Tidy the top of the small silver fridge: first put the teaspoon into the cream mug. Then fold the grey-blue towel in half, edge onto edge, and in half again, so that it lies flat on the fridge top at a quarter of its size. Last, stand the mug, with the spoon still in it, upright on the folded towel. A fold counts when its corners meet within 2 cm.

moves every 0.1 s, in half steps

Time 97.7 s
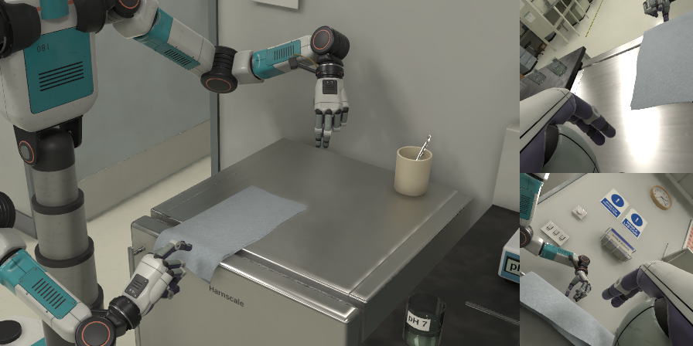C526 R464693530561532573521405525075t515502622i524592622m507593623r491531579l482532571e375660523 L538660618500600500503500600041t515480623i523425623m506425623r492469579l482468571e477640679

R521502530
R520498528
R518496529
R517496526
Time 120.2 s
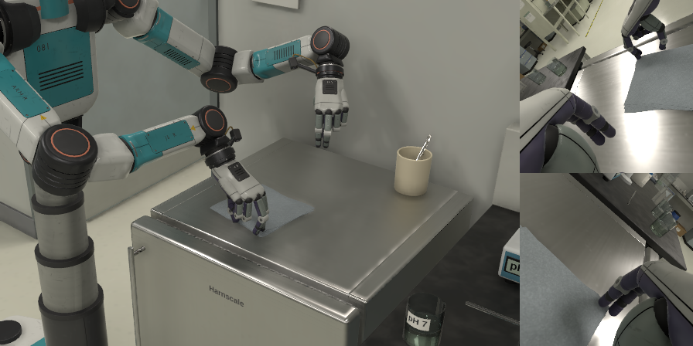C526 R496685562500600500577500436048t515516622i524579623m506579623r492531578l482532570e417630520 L538661618499600500503500600041t515480623i523425623m506425623r492469579l482468571e477640679

R507506512500492500500
R508502514500492500500
R510500513500492500500
R507500508
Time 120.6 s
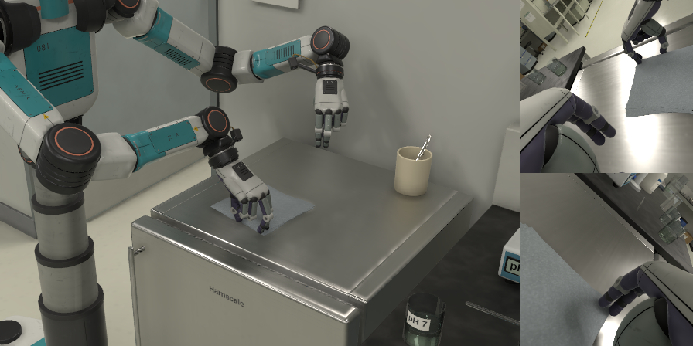C526 R498686564500600500581500441048t515516622i524579623m506579623r492531578l482532570e418630521 L538661618499600500503500600041t515480623i523425623m506425623r492469579l482468571e477640679

R502498504
R499498503
hold
L499500498t500497500i500504500m500501500
R497486499 L497506486498504501500t500494500i500507500m500504500
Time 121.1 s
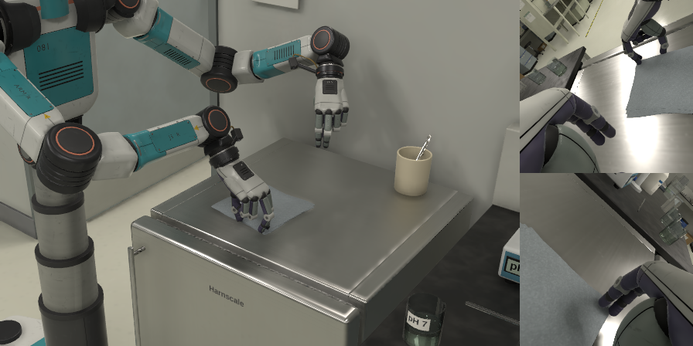C526 R499685564500600500581500441048t515516622i524579623m506579623r492531578l482532570e418630522 L538661618499600500503500600039t515480623i523426623m506425623r492469579l482468571e477640679

R497470497 L492514471497510503500t500491500i500508500m500508500
R491456493500496500500e499476477 L488526455493516505500i500508500m500510500
R480450489500492500500 L485534441492520507500t500495499i500506499m500505500
R476450484500492500500 L482538434490522508500t500495499m500505500
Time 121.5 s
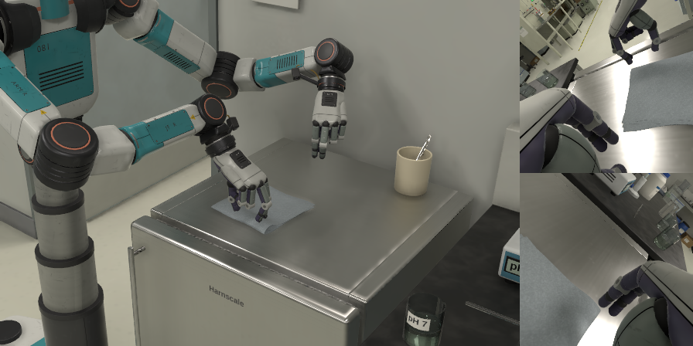C526 R496677563500600500582500443048t515516622i524579623m506579623r492531578l482532570e418626517 L536666609495600496513505599021t515471622i523436623m506434623r492469579l482468571e479643673

R477458486500492500500 L483536431490522508500t500495498i500503499m500502499r500500499l501500499
R485474491500494500500 L483538438490520508500t500501500i500498500m500501500l501499500
R494490496 L486538443491518506500t500499500i500500501m500502500
L487538453494512502500t500494498i500501500m500504499r500500498l500500499
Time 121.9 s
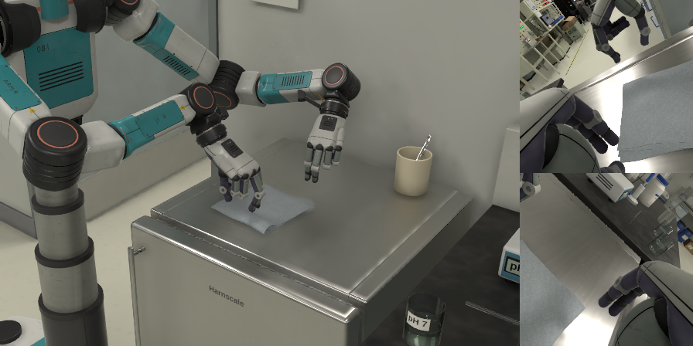C526 R493671561500600500585500447048t515516622i524579623m506579623r492531578l482532570e415624513 L532675595488599490528513595017t515469621i523437623m506437623r492469578l482468570e480645661

L488536464496506502500t500501500i500498500m501500500r499500500l500500501
L489534474t500501500i500499500m500499500l500500501
L492530480t501494499i499504500m500503499r500501498l501500499
L495520487t502484495i499509498m499509497r501501496l502501496
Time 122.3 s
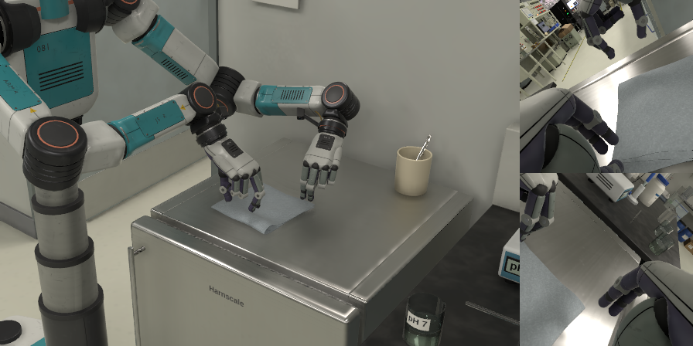C526 R493671561500600500585500447048t515516622i524579623m506579623r492531578l482532570e415624513 L530682588487599489531514594013t516466621i523438623m506438622r491469578l482468570e479647656

Lt499503501i500498500m500499500r501500500l501500501
Lt499507503i501496501m500496502r500499501l500499502
Li501496501l500499502
Lt500505501i500498500m500496501l500499501
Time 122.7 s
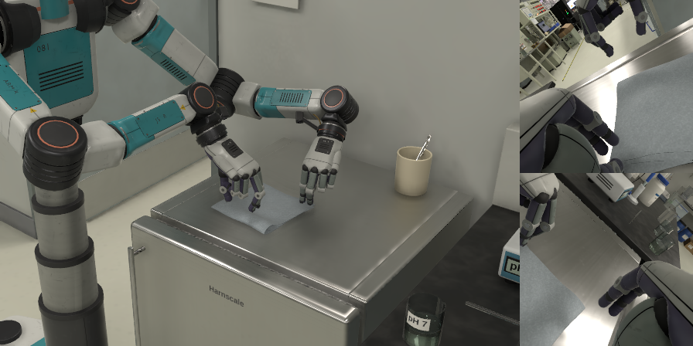C526 R493671561500600500585500447048t515516622i524579623m506579623r492531578l482532570e415624513 L530683587487599489531514594013t515466622i524438623m506438623r492468578l482468570e479648656

L500500500500510500500t500504500i500497500m500496500
L500502500499522503500
L501504497498530505500t500502500
L501504497497534503500
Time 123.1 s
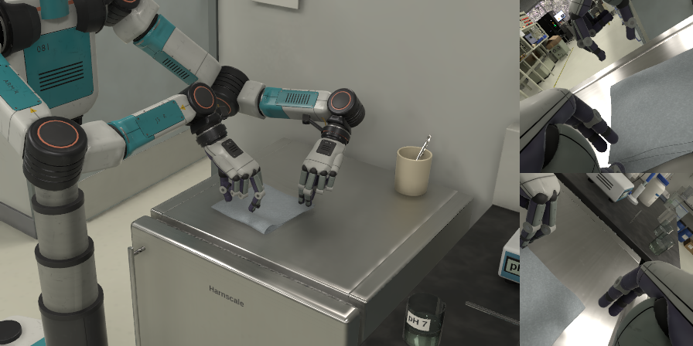C526 R493671561500600500585500447048t515516622i524579623m506579623r492531578l482532570e415624513 L530684587484598490543516589020t515470622i524435623m506434623r492468578l482468570e482645652

L502504499499530503500
L500506500501520502500
L500508500500510500500
L500510500
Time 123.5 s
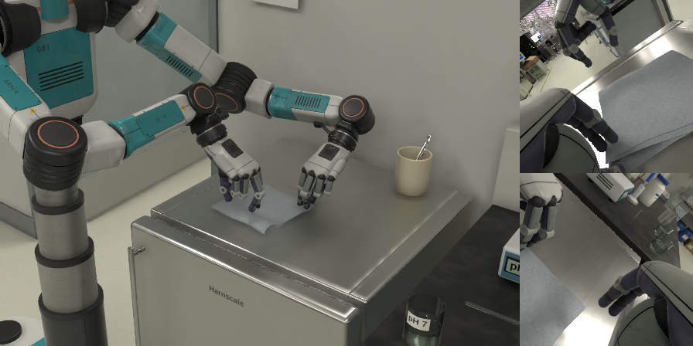C526 R493671561500600500585500447048t515516622i524579623m506579623r492531578l482532570e415624513 L530685587481598492556517581021t515470622i524435623m506434623r492468578l482468570e486641646

hold
hold
L495508498t499502501
Lt499503501
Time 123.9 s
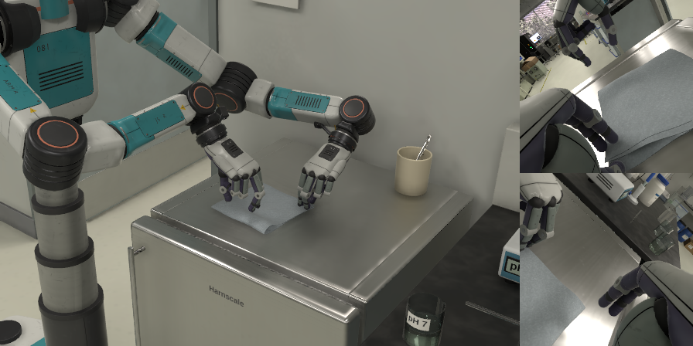C526 R493671561500600500585500447048t515516622i524579623m506579623r492531578l482532570e415624513 L530686587482598492557517580019t516468621i524435623m506434623r492468578l482468570e486641646

L495508498
hold
Lt499504502
hold
Lt499505502
hold
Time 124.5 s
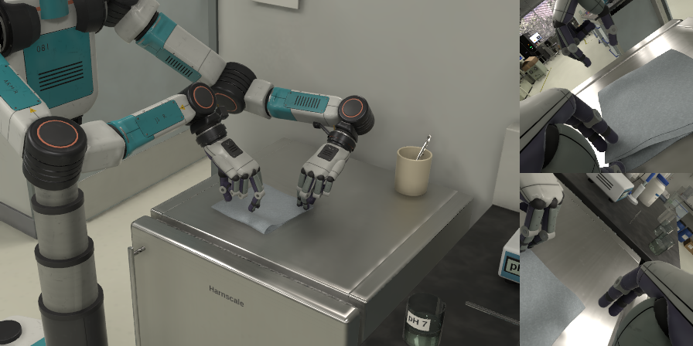C526 R493671561500600500585500447048t515516622i524579623m506579623r492531578l482532570e415624513 L530686587482598492557517580019t515469622i524435623m506434623r492468578l482468570e486641646

hold
L496498502t498506501
L497486503
L501472508502494499500
L502462516502488495500t501499500
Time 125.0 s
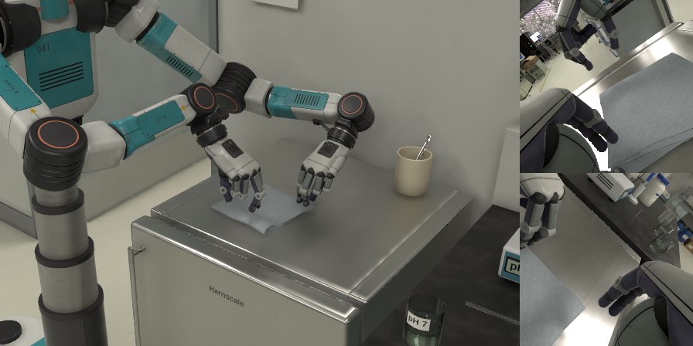C526 R493671561500600500585500447048t515516622i524579623m506579623r492531578l482532570e415624513 L529683587482598493556516581025t514474623i524435623m506434623r492468578l482468570e486641648

L503462529505480491500t501497499
L505464539508474488500t501497499
L507464543509472485500
L506466541509472485500
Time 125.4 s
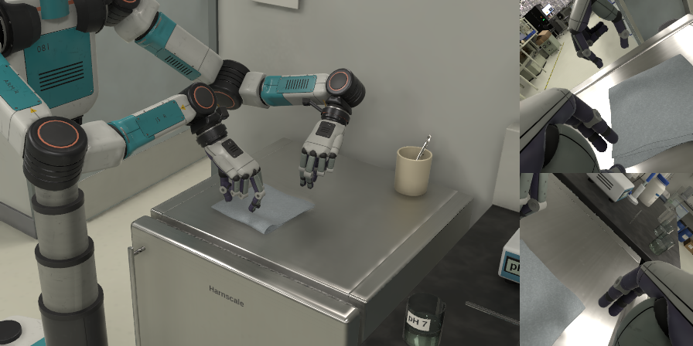C526 R493671561500600500585500447048t515516622i524579623m506579623r492531578l482532570e415624513 L531675595492600496542507591022t515471622i524435623m506434623r492468578l482468570e482643660

L506468536508474488500t500499500
L504474531506480489500
L503484518504488494500
hold
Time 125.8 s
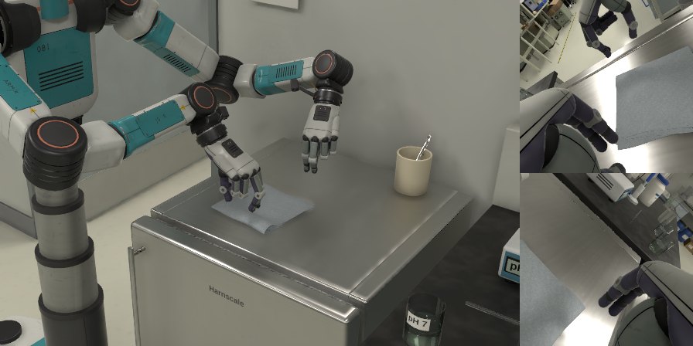C526 R493671561500600500585500447048t515516622i524579623m506579623r492531578l482532570e415624513 L532669602500600500527500596021t515470622i524435623m506434623r492468578l482468570e480643668

hold
hold
R498510512500510500500 L502508488501510497500
R498520522500520500500 L507516474505520496500
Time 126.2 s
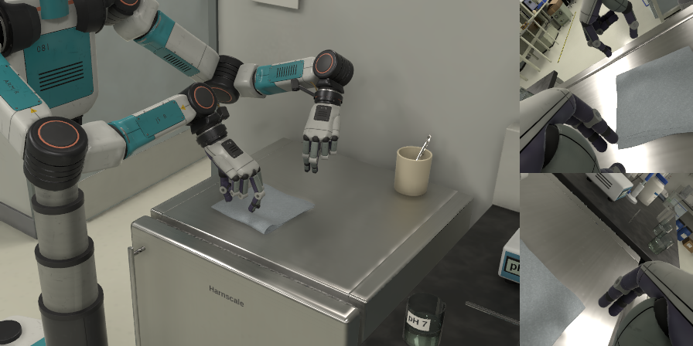C526 R493672562500600500583500444048t515516622i524579623m506579623r492531578l482532570e416624514 L533670601500600501530499595021t515470622i524435623m506434623r492468578l482468570e480643667

R498530531500526500500 L510522461509528496500
R497532534500530500500 L509524458509530496500
R496534532500530500500e520522548 L509524458509532494500
R496532528500526500500 L509524459509530494500
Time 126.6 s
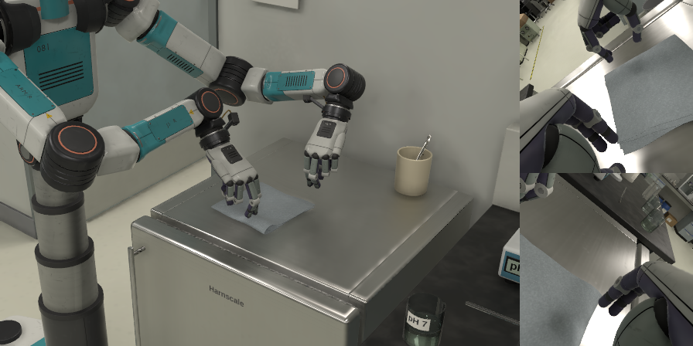C526 R492679569500600501569501428048t515516622i524579623m506579623r492531578l482532570e420630524 L535675592504600507550492586021t515470622i524435623m506434623r492468578l482468570e486640655

R498530516500514500500 L506526467507522497500
R498526505500506500500 L500530478504514498500
R501522502 L497528486
R501520502 L495524493499502498500
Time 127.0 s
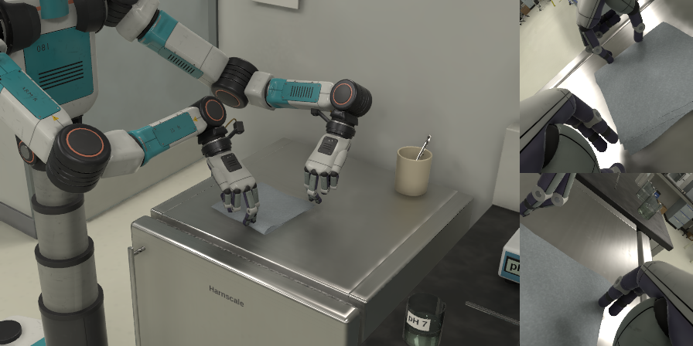C526 R492685571500600501564500423048t515516622i524579623m506579623r492531578l482532570e421633528 L536682587507599509560489579021t515470622i524435623m506434623r492468578l482468570e487638648

R498514501 L497514497
hold
hold
L503500497
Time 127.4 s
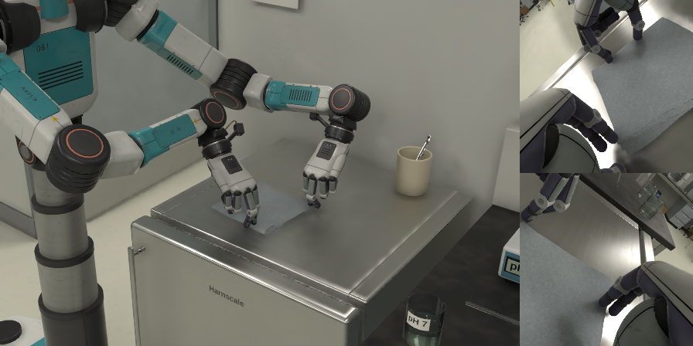C526 R493686571500600501564501423048t514516622i524579623m506579623r492531578l482532570e420634528 L535683586507599509560488579021t515470622i524435623m506434623r492468578l482468570e487639648

L505502496
L503506497
Rt502500500 L502508499
L501508502
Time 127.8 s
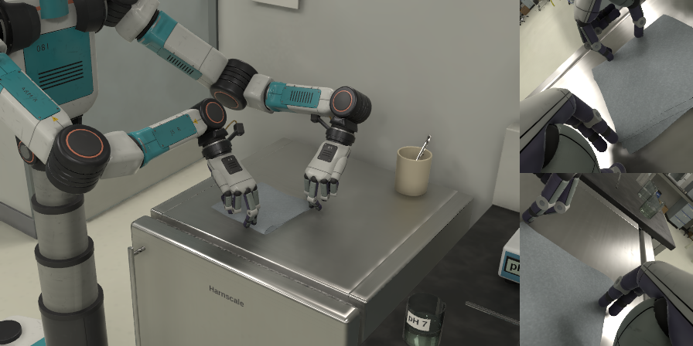C526 R492686571500600501564501423048t514516622i524579623m506579623r492531578l482532570e420634528 L536685586507599509560489579021t515470622i524435623m506434623r492468578l482468570e487639647

Ri500499500 L500506500
Rt502500501 L500504500
hold
hold
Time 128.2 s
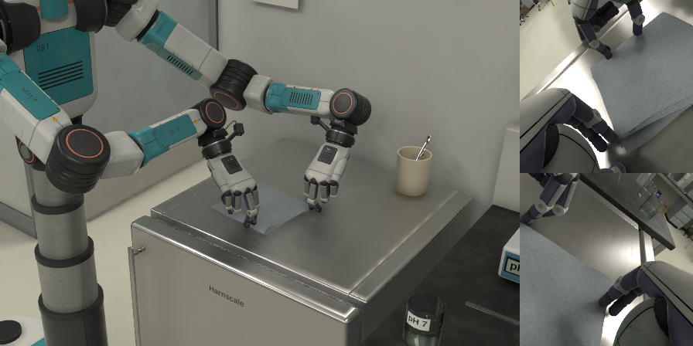C526 R492686571500600501564501423048t515516622i524579623m506579623r492531578l482532570e420634528 L536686586507599509560488579021t515470622i524435623m506434623r492468578l482468570e487639646

L504500505
L506502509
L506500510
L507500512
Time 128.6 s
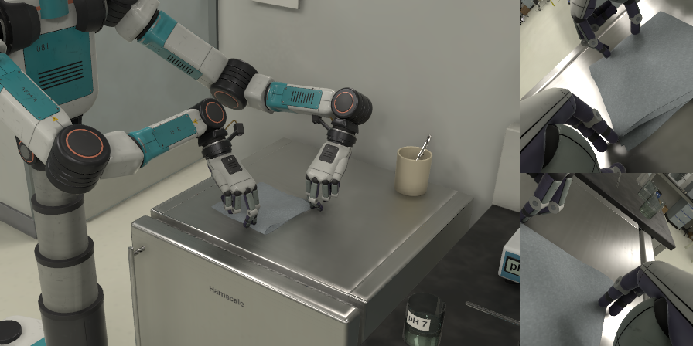C526 R492686571500600501564501423048t515516622i524579623m506579623r492531578l482532570e420634528 L537686587507599509560488579021t515470622i524434623m506434623r492468578l482468570e487639647

Rt502499501 L507500512
L506500510
hold
Rt503499501
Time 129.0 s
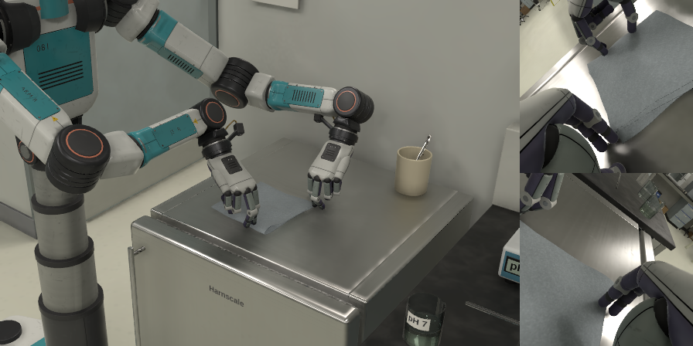C526 R492686571500600501564501423048t515516622i524579623m506579623r492531578l482532570e420634528 L538686589507599509560488579021t515470622i524434623m506434623r492468578l482468570e488638648

hold
Ri499499501 L500500500
Rt503499500 L500498500
Ri499500500 L500490500
Rt501504499i500504499m500497499 L501480502
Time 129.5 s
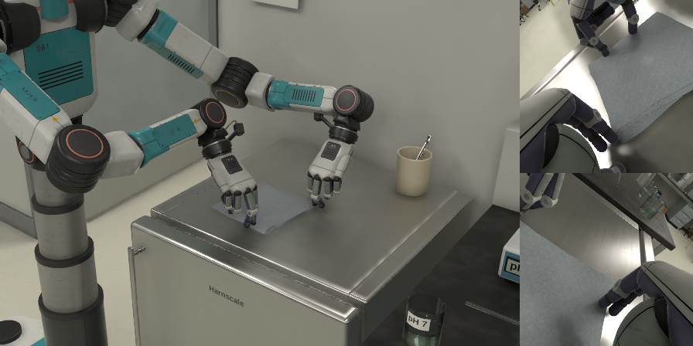C526 R493686571500600501564501423048t515516622i523578624m506579623r492531578l482532570e420634528 L538685589507599509560488579021t515470622i524434623m506434623r492468578l482468570e488638648

Rt501512498i500501500m500493499r500499497l501500497 L502470510499494503500
R497508499498500501500t502520496i500495500m500490498r500499496l501499496 L499466520495488504500
Rt501515498i500495500r500499496l502499496 L499468530491482506500
Rt500506499m500497499r500499496l502499496 L500468537490476506500
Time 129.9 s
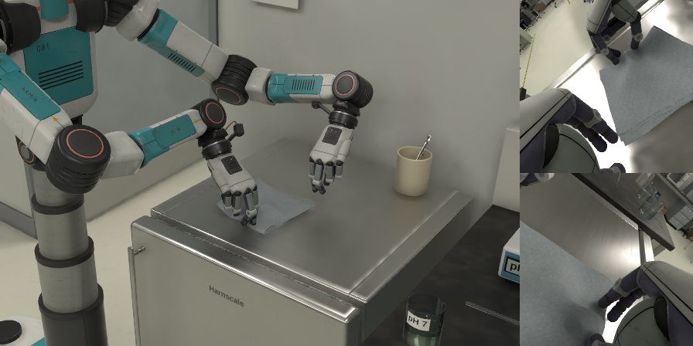C526 R493686571500600500564500423027t516532619i524578623m506569621r492530575l483531566e420634528 L538677594503600505552494585021t515470622i524434623m506434623r492468578l482468570e487638653

Rt500498501m500499500r500499496l501500496 L500472537490476506500
Rt500496501i500498499m500500501r500499496l501499496 L499476530491482506500
Rt500498501i500496499m500498501r500499496l500500497 L500486517495490504500
Rm500499501r500500497l500500499
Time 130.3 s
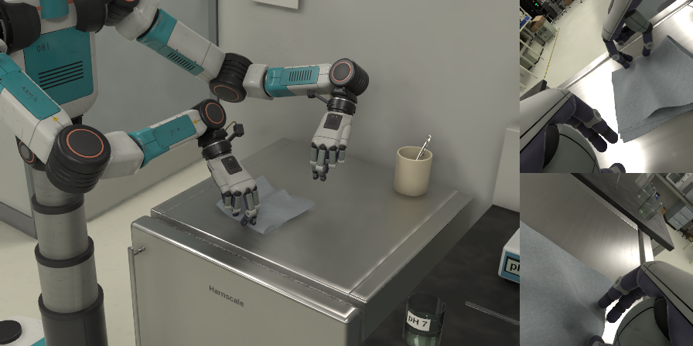C526 R493686571501600500564500423028t515530620i524577623m506568622r492529570l483530561e420634528 L538673599500600500541500591021t515470622i524434623m506434623r492468578l482468570e485639661

Rt500498501i500497500l500501502
Rt500497502m500501501r499501501l500501504
Rt500496501i500499500r499501502l500500502
Rt500493501i500501500m500504500r500501502l500500502
R496506502t500487502i500504500m500510500r500501503l500500502
R495504504t500484502i500506500m500513500r500500505l500500502
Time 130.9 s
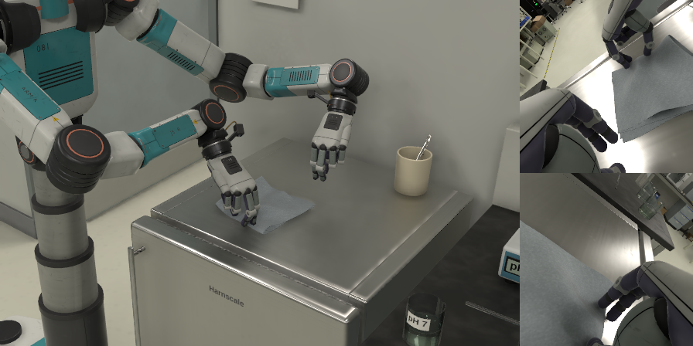C526 R493686571500600500564500423034t515526620i524578623m506573623r492530573l483531564e420634528 L538673599500600500542500591021t515470622i524434623m506434623r492468578l482468570e485639661

Rt500485501m500510500r500501504l500500502
R494506502t500486501i500505500r500501503l499501506
R494506502t500488501
R494504502t500489501
